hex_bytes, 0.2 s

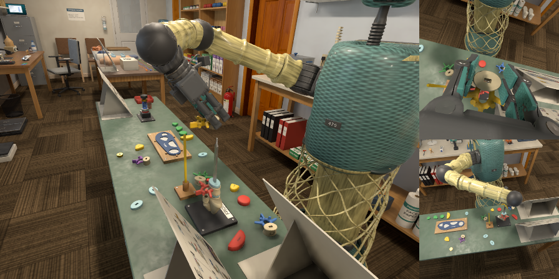R 21 223 612, 58 77 26, 41 0 -91, 48. Base. Camera 1316, 2 44 90, 100 -3 0

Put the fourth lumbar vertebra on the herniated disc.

7CE83C91F82C8117C1A97800800800
